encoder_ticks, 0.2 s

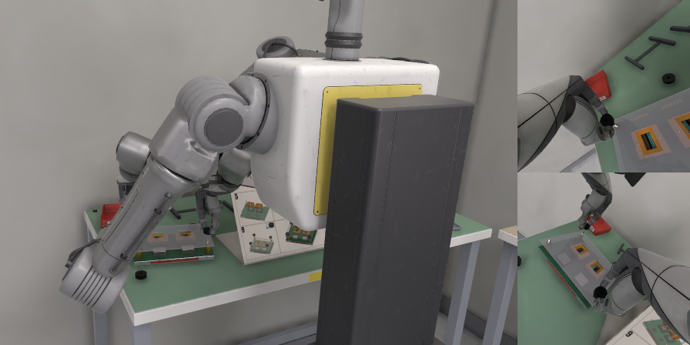R joints 101 7 -102 113 -128 81 -48, 396 106 89, 0 0 -100, 100 10 0, 13, tips 15 29 134, 16 68 136, 7 48 72, -11 45 64. L joints 14 31 -23 127 16 -91 35, 554 243 87, 0 0 -100, -100 9 0, 13, tips 15 -28 134, 17 -67 136, 7 -48 72, -11 -45 64. Torso joints 815. Base. Camera -638 564 589, 83 -48 -30, -49 -87 4
3192,2130,885,3339,587,2973,1501,13,15,29,134,16,68,136,7,48,72,-11,45,64,2202,2400,1782,3493,2235,1018,2446,13,15,-28,134,17,-67,136,7,-48,72,-11,-45,64,815,0,0,2048

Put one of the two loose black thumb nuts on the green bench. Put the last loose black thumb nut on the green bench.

3186,2097,903,3336,618,3029,1556,0,15,35,133,17,63,134,7,48,72,-11,45,65,2215,2460,1809,3470,2383,1100,2313,0,16,-33,133,17,-62,135,6,-48,73,-11,-45,65,815,0,0,2048
